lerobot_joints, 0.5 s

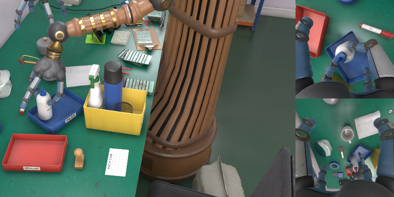R joints 1 15 -1 101 0 -114 -90, 635 -240 295, 2 0 -100, 0 100 0, 195, tips 0 -110 179, 109 0 179, 0 109 179, -109 0 179. L joints -31 26 16 57 -20 -61 138, 781 26 112, 39 8 -92, 42 -90 10, 44, tips 0 29 179, 115 0 177, -1 -35 180, -116 0 177. Torso joints 633. Camera 1136 1098 1096, -48 -57 -67, -79 60 6
{"right_j1.pos": 0.8, "right_j2.pos": 14.5, "right_j3.pos": -1.2, "right_j4.pos": 101.2, "right_j5.pos": 0.1, "right_j6.pos": -114.1, "right_j7.pos": -89.6, "right_grip.pos": 100, "right_thumb_x.pos": 0.0, "right_thumb_y.pos": -109.6, "right_thumb_z.pos": 178.9, "right_index_x.pos": 109.4, "right_index_y.pos": -0.1, "right_index_z.pos": 179.0, "right_middle_x.pos": 0.0, "right_middle_y.pos": 109.4, "right_middle_z.pos": 179.0, "right_ring_x.pos": -109.4, "right_ring_y.pos": -0.1, "right_ring_z.pos": 179.0, "left_j1.pos": -30.9, "left_j2.pos": 25.7, "left_j3.pos": 15.7, "left_j4.pos": 56.7, "left_j5.pos": -19.7, "left_j6.pos": -61.1, "left_j7.pos": 138.3, "left_grip.pos": 23, "left_thumb_x.pos": 0.0, "left_thumb_y.pos": 29.0, "left_thumb_z.pos": 178.6, "left_index_x.pos": 115.4, "left_index_y.pos": 0.0, "left_index_z.pos": 177.1, "left_middle_x.pos": -1.1, "left_middle_y.pos": -34.7, "left_middle_z.pos": 179.5, "left_ring_x.pos": -115.7, "left_ring_y.pos": 0.0, "left_ring_z.pos": 177.0, "t1.pos": 633.2}

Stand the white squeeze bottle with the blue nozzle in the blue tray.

{"right_j1.pos": 0.8, "right_j2.pos": 14.5, "right_j3.pos": -1.2, "right_j4.pos": 101.2, "right_j5.pos": 0.1, "right_j6.pos": -114.1, "right_j7.pos": -89.6, "right_grip.pos": 100, "right_thumb_x.pos": 0.0, "right_thumb_y.pos": -109.6, "right_thumb_z.pos": 178.9, "right_index_x.pos": 109.3, "right_index_y.pos": -0.1, "right_index_z.pos": 179.0, "right_middle_x.pos": 0.0, "right_middle_y.pos": 109.3, "right_middle_z.pos": 179.0, "right_ring_x.pos": -109.3, "right_ring_y.pos": -0.1, "right_ring_z.pos": 179.0, "left_j1.pos": -30.8, "left_j2.pos": 25.8, "left_j3.pos": 15.7, "left_j4.pos": 56.0, "left_j5.pos": -19.8, "left_j6.pos": -60.3, "left_j7.pos": 138.3, "left_grip.pos": 14, "left_thumb_x.pos": 0.0, "left_thumb_y.pos": 22.4, "left_thumb_z.pos": 175.5, "left_index_x.pos": 115.3, "left_index_y.pos": 0.0, "left_index_z.pos": 177.1, "left_middle_x.pos": -0.3, "left_middle_y.pos": -22.0, "left_middle_z.pos": 174.2, "left_ring_x.pos": -116.4, "left_ring_y.pos": 0.0, "left_ring_z.pos": 177.0, "t1.pos": 633.2}
